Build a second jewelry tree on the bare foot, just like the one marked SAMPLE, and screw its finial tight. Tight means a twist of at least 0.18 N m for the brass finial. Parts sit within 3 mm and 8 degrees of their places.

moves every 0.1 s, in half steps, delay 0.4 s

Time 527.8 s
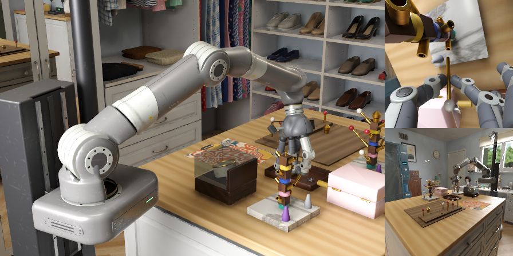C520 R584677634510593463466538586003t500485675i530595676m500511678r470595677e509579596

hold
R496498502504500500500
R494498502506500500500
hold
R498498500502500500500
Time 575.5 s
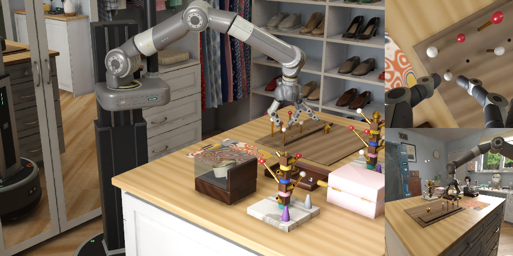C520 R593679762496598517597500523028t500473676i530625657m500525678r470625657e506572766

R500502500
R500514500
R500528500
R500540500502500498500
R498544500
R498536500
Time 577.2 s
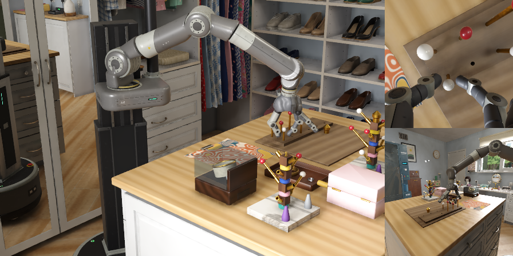C520 R593691762497598518597499523022t500476676i530625657m500521678r470625657e508577764

Rt500504500m500495500
Rt500504500m500495500
Rt500504500m500495500
Rt500501500m500498500
Rt500502499m500495498r500499501
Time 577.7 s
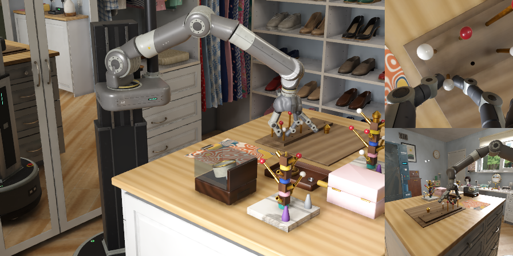C520 R593691762497598518597499523010t500481676i530625657m500515678r470625657e508577764

Rt500504498i500496503m500491496r500495505
Rt500506497i500492507m500490495r500493506
R500498500t500507498m500489496r500492507
R500488500i500492506m500490496r500490508
R498476500i500492506r500493505
R498466500i500492506r500494504
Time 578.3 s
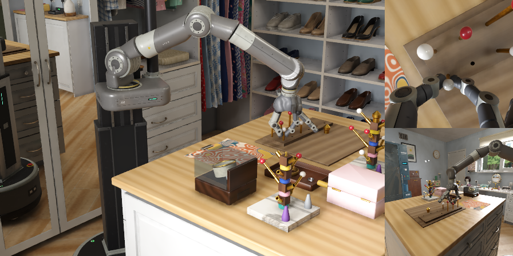C520 R593691762497598518597499523004t500484675i530621660m500511678r470621661e508577764

R500466500i500492505r500496503
R500478500i500493504r500496503
Ri500497502r500495503
R500500500i500495503r500499501
Ri500494503
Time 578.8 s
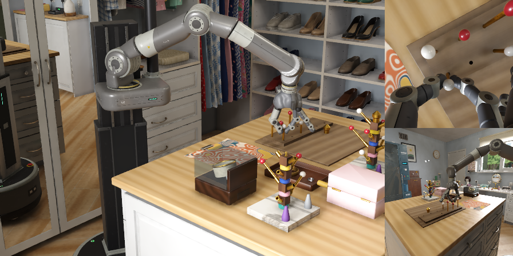C520 R593684762497598518597498523003t500484676i530610669m500511678r470609669e506574764

R498498498i500497502r500499500
R494490488498500498500i500498501r500499500
R490480472494498496500i500497501
R480472450492498494500i500499500r500496502
R472468430490496494500i500498500r500494503
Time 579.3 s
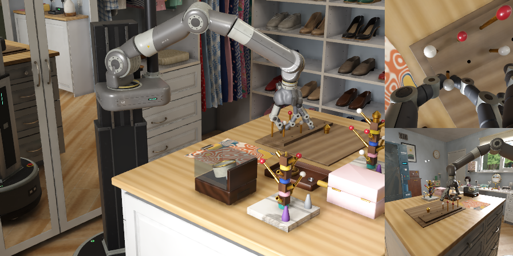C520 R593683762497598518597499523003t500484676i530601674m500511678r470607671e506573764

R469464416488496492500i500497501
R467464408486496490500i500496502r500495502
R465464406484494488500i500496502r500496502
R465466406482494488500
R465466408482496488500r500496501
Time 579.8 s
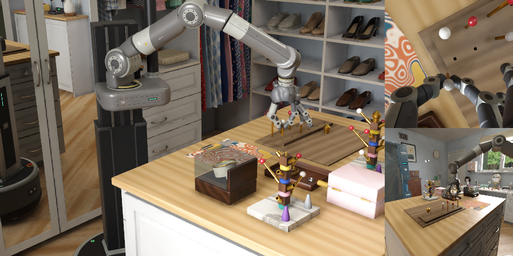C520 R587676747503600510597495526003t500484676i530599674m500511678r470600674e499565761

R465466408482496488500
R465466404482494488500
R465468404482494488500
R465468406482494488500
R465470406482494488500
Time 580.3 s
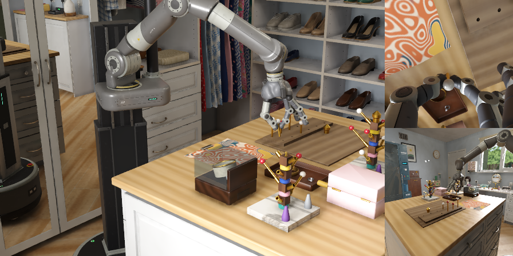C520 R579667723513599496594488531003t500484676i530595676m500511678r470595676e486554757

R465468406482494488500
R467470404482496488500
R467470404482496486500
R467472406482494486500
R467470404482494488500
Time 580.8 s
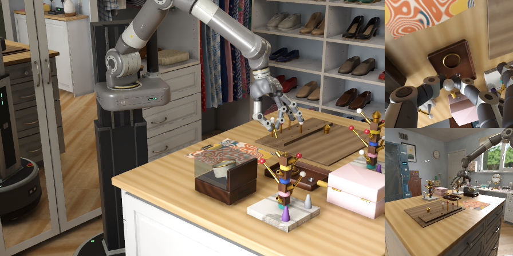C520 R569658693527594479590483540003t500484676i530595676m500511678r470594676e474548752

R467472402482496488500
R469474402482496488500
R471474402484494488500
R473478402484494488500
R477484404486496488500
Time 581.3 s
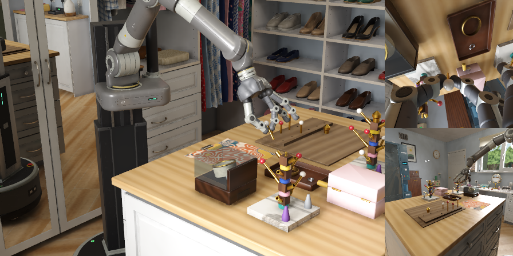C520 R560650666539586466586480547003t500484676i530595676m500511678r470594676e464547745

R487492416488498490500
R496502434490498492500
R506510460
R508512478496498498500
R508506492
